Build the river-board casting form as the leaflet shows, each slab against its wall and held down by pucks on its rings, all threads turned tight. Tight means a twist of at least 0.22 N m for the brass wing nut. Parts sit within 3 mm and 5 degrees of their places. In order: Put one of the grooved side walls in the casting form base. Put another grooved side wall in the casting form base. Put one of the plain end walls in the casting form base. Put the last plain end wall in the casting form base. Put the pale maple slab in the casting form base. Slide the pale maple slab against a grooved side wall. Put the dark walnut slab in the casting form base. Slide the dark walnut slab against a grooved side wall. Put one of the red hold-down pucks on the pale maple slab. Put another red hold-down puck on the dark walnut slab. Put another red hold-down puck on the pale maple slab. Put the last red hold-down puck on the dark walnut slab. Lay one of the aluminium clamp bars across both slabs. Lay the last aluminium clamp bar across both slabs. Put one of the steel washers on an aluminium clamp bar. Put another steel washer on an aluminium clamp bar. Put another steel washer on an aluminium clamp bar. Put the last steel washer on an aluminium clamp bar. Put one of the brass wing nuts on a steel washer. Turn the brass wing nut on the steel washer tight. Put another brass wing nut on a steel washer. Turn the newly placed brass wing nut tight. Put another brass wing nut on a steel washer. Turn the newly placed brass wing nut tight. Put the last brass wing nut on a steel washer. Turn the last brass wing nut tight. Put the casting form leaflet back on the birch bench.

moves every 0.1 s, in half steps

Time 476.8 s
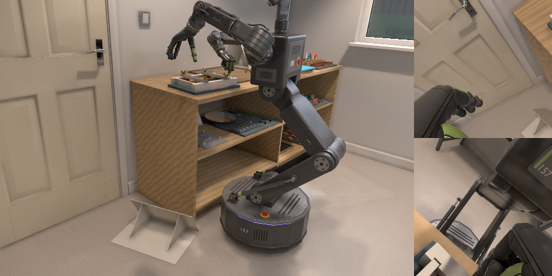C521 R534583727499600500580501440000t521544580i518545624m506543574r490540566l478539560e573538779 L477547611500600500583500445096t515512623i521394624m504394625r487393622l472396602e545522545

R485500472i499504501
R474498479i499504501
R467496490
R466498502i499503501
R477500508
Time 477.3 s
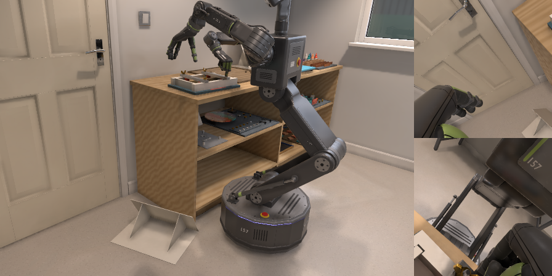C521 R529583722500600500580500440000t521544580i517551625m506543574r490540566l478539560e567538774 L477547610500600500584500445096t515512623i521394624m504394625r487393622l472396602e545523545

R491500505
R504496502i500497499
R512492499
R510480499i501495499
R504466500i501494498
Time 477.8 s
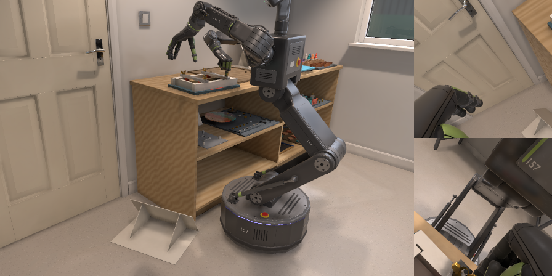C521 R529581722499600500580500440000t521544580i517551625m506543574r490540566l478539560e567537775 L477547610500600500584500445096t515512623i521394624m504394625r487393622l472396602e545523545

R502462502i501494498
R502464502i501496499
R500478502i500501500
hold
hold
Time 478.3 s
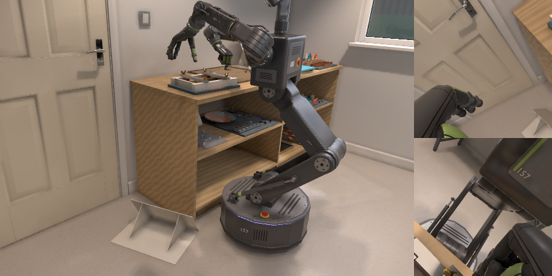C521 R528574722499600500580501440000t521544580i518546624m506543574r490540566l478539560e567534774 L477547610500600500584500445096t515512623i521394624m504394625r487393622l472396602e545523545

hold
Rt500500502i499505501
Rt499500515i498519505m499501512r500499505l500500501
Rt497484537i499536505m498509531r499501524l501498514
Rt495456542i500548502m498537547r498527550l499510538
Rt495445527i503541498m498560538r498555550l495543547
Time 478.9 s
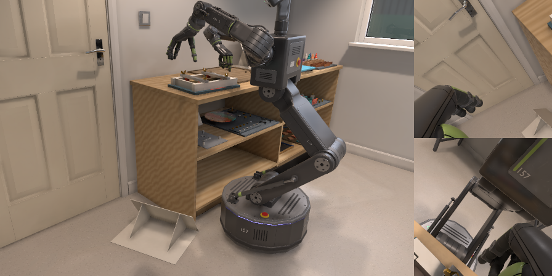C521 R528574722499600500580500440039t517519622i517584629m504562616r489549605l477539587e567534774 L477547610500600500584500445096t515512623i521394624m504394625r487393622l472396602e545523545

Rt497460509i505528496m500554520r498564530l493565528
Rt499480498i504516496m501527503r500537508l496551507
Rm500510499r500518498l499526494
Rt500497499r500508498l500510495
R505502507502504498500t500514501i500489501m500490500r500493498l500493503
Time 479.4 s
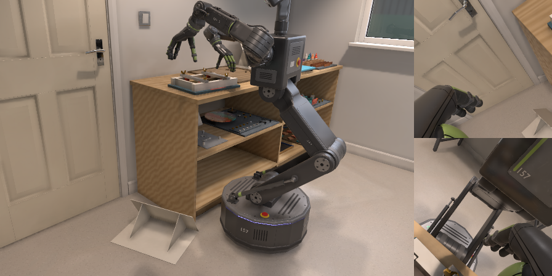C521 R529574722500600500580500440096t515488623i521604625m504605625r488605622l472602603e567534774 L477547610500600500584500445096t515512623i521394624m504394625r487393622l472396602e545523545

R510506517507508495500t500516501i500488501l500495503e509494507
R515510526511512491500i500488500m500489500r500489500e513492509
R517512530513514489500t500504500i500498500r500495500l501496502e513496509
R515516528511512491500t500501500i500497500m500496500r500496500l500498501e513502509
R512518517507508495500i500498500l500497501
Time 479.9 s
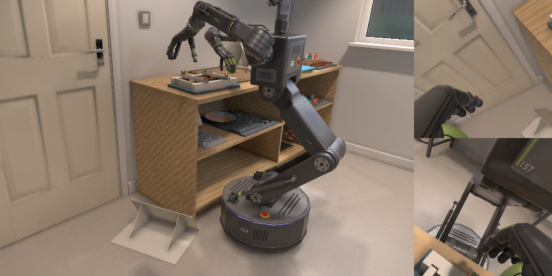C521 R532578729508599509573501432072t515504624i521591626m504591626r488591621l472593608e570533776 L477547610500600500584500445096t515512623i521394624m504394625r487393622l472396602e545522545

R507520509504504496500
R504520504
R502514500
R502506500
Rl500499500
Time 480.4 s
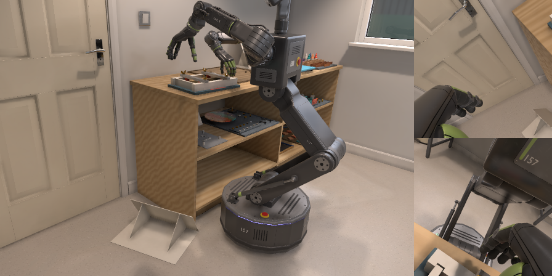C521 R533582729509599511572501431070t515504624i521589626m504590626r488590621l472591608e571536777 L477547610500600500584500445096t515512623i521394624m504394625r487393622l472396602e545522545

hold
Rl500499501
Rt500516500r500485500
Rt500530500r497488502
Rt499528500r497487501
Rt501526498r499487500
Rr501486499
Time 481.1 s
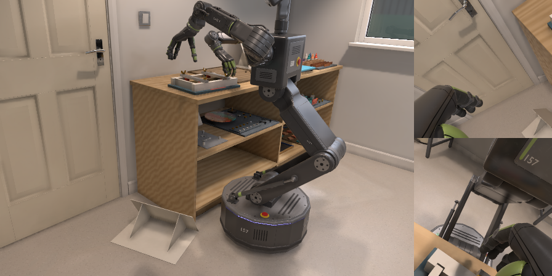C521 R533582729509599511572501431041t515534625i521589626m504590626r486574623l472590609e571536777 L477547610500600500584500445096t515512623i521394624m504394625r487393622l472396602e545522545

Rr501487498
Rt501507499r501487498
Rt501512496r501487497
Rt502515494r501489497
Rr502487496
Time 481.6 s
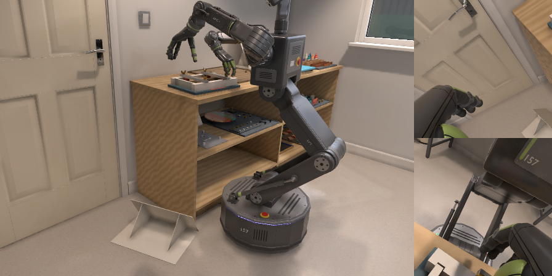C521 R533582730509599511572501431034t516541624i521589626m504590626r487558621l472590609e571536777 L476547610500600500584500445096t515512623i521394624m504394625r487393622l472396602e545522545

Rr502488495
R504498500t501513494
hold
R504498500500510502500t500512494r501491496
R504498500500524500500t499512494
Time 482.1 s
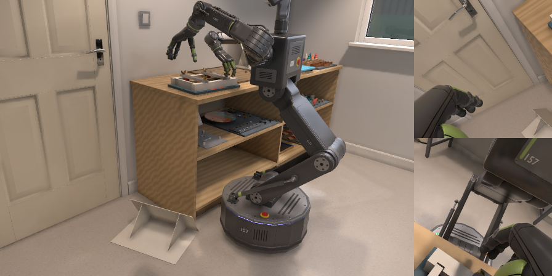C521 R533582729509599510571501429030t517544622i521589626m504590626r488554620l472590609e571536777 L476547610500600500584500445096t515512623i521394624m504394625r487393622l472396602e545522545

R504496500498532500500
R504496500498536500500
R504498498500536500500e525494515
R502498498500536500500
R502498498500536500500
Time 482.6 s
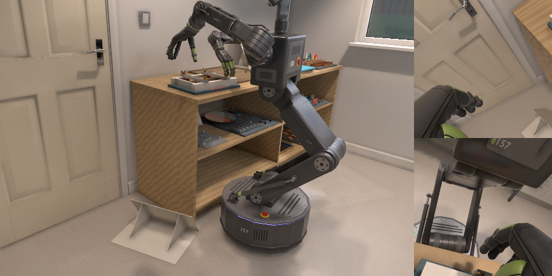C521 R534582729512599506545500411031t516543622i521589626m504590626r487556621l472590609e578536781 L477547610500600500583500445096t515512623i521394624m504394625r487393622l472396602e545522545

R504498498500538500500t500500501
R502498498500538502500t501503500
R502498498500536502500t502508498
R502500500500536500500t503516495
R500502500500538500500t504522492e535492514
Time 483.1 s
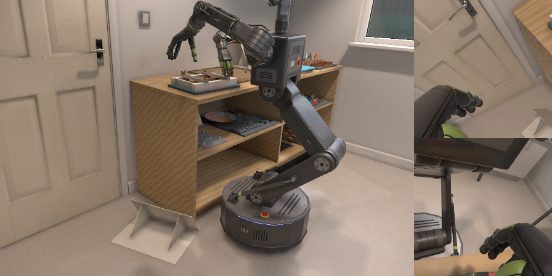C521 R534582727513599502513500401037t515538625i521589626m504590626r487557622l472590609e586536786 L477547610500600500584500445096t515512623i521394624m504394625r487393622l472396602e545522545

R500502500500530500500t504524491
hold
hold
Rt504516493r501491496
Rt506524488r502484492
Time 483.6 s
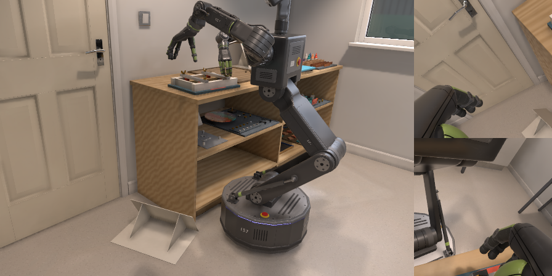C521 R534582728513599500501500400034t515540624i521589626m504590626r487559622l472590609e589535787 L477547610500600500584500445096t515512623i521394624m504394625r487393622l472396602e545522545

hold
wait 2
Rt504522489
R502498500500502500500
hold
hold
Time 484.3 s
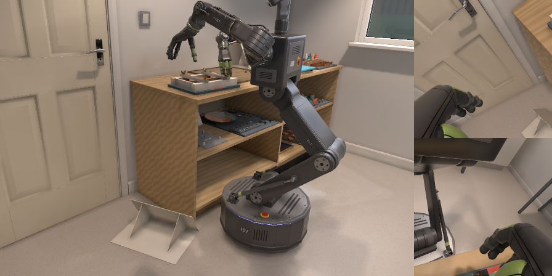C521 R534582728513599500501500400033t516542623i521589626m504590626r487558621l472590609e589535787 L477547610500600500584500445096t515512623i521394624m504394625r487393622l472396602e545522545

R500500500500496500500t503517493r501488495
R500498500500490500500t501506498r500496499
R500498500500488500500t500499500i500501500m500501500r500501500l500501500
R500496502500488500500t500497500i500504500m500504500r500504500l500503499
R500492502500490500500t500495500i500506500m500506500r500505500l500505498
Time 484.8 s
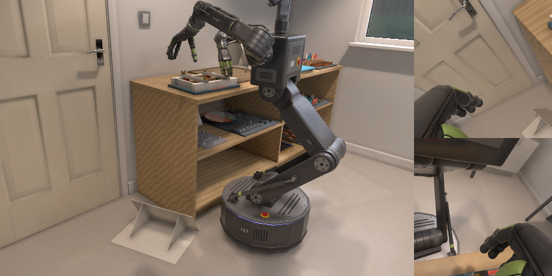C521 R534582728513599501511500401038t516539624i521592626m504592626r487560621l471592608e587536786 L477547610500600500584500445096t515512623i521394624m504394625r487393622l472396602e545522545

R502488502500492500500t500467500i500511500m500515500r498529500l500512494
R502482502t500453501i500509500r498540501
R502474502t500457499i500509498r500538501
R502470502t500474497r501518500l501505497
R502464500r502510499l500505497
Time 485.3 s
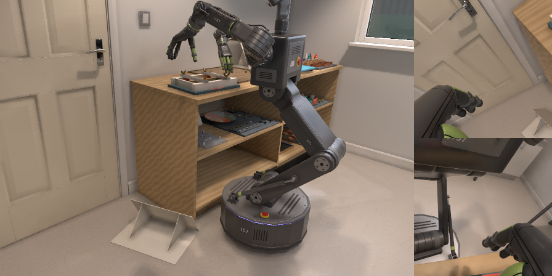C521 R534575728513599502514500401096t515490623i521602626m504606626r486602623l472600605e586534785 L477547610500600500584500445096t515512623i521394624m504394625r487393622l472396602e545522545

R511444493e504470498
R518424486e504460496
R522410482l500503498e505456494
R524406481e505454492
R522416482e501458490
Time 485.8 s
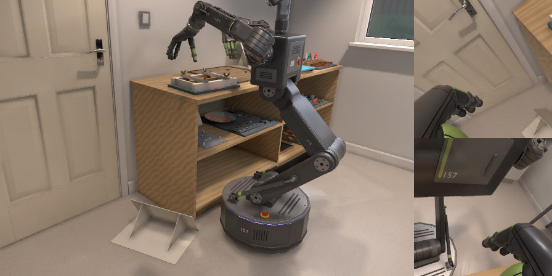C521 R539553723513599502514500401096t516488623i521601626m504606626r487607622l473601604e587523784 L477547610500600500584500445096t515512623i521394624m504394625r487393622l472396602e545522545

R517432488e499466490
R511460493
hold
hold
hold
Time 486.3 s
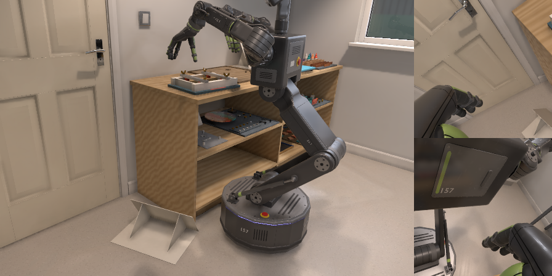C521 R541546722513599501514500401096t516488623i521601626m504606626r487607622l473601604e588519783 L477547610500600500584500445096t515512623i521394624m504394625r487393622l472396602e545522545

hold
hold
hold
hold
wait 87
B499501498
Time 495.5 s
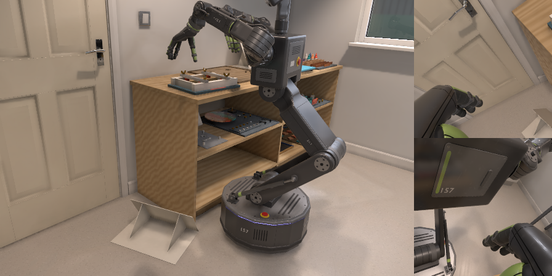C521 R541546722513599501514500401096t516488623i521603625m504606626r487607622l472603603e587519783 L477547610500600500583500445096t515512623i521394624m504394625r487393622l472396602e545522545

B496504494
B493508488
B489512482
B485516477
B482520471
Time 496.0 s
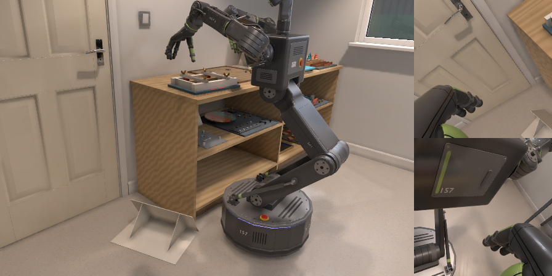C521 R545547718513599501508499400096t516488623i521603625m504606626r487607622l472603603e595519776 L475547610500600500580500441096t515512623i521394624m504394625r487393622l472396602e540522541

B479524465
B476528460
B473531455
B470535450
B468538445
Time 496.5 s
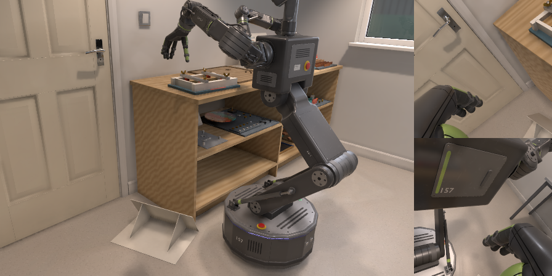C521 R558547702513599498490499400096t516488623i521604625m504606626r487607622l472603603e615519754 L470546609500600500568500427096t515512623i521394624m504394625r487393622l472396602e523522530

R500498498 B466541441
B463544437
B461546433
B460549430
B458551428
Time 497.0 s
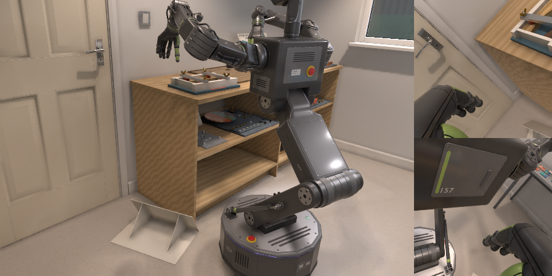C521 R571546677512599495466499406096t516488623i521604625m504606626r487607622l472603603e639519714 L462546609500600500548500412096t515512623i521394624m504394625r487393622l472396602e495522520

B457553425
B456554423
B455555422
B454557420
B454557419
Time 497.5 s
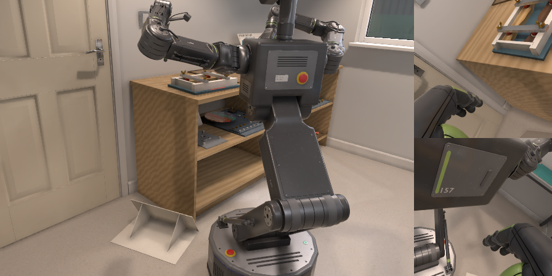C521 R577546644510599492439500421096t516488623i521604625m504606626r487607622l472603603e653519660 L453546611500600500520500402096t515512623i521394624m504394625r487393622l472396602e458522516

B454557419
B454557420
B454557420
B455556421
B456554422
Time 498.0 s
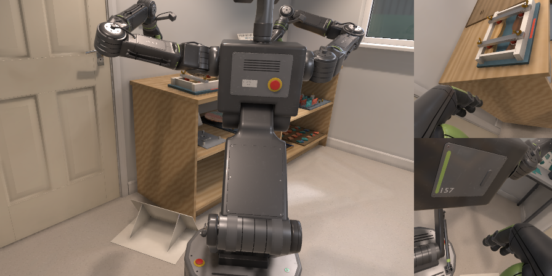C521 R573546610507599489418500443096t516488623i521604625m504606626r487607622l472603603e650519603 L445546617500600500489500401096t515512623i521394624m504394625r487393622l472396602e421522525

B456553424
B457551427
B459549430
B461547433
B463545436
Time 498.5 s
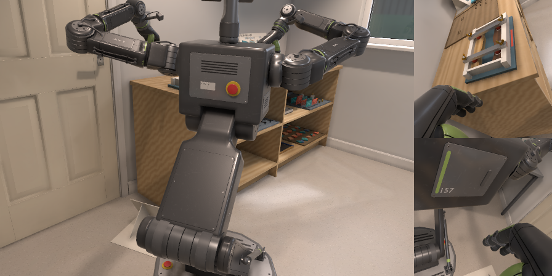C521 R561546583504599487406500467096t516488623i521604625m504606626r487607622l472603603e633519553 L439546623500600500463500407096t515512623i521394624m504394625r487393622l472396602e391522541

B465542440
B468539444
B470536448
B472532453
B475528459
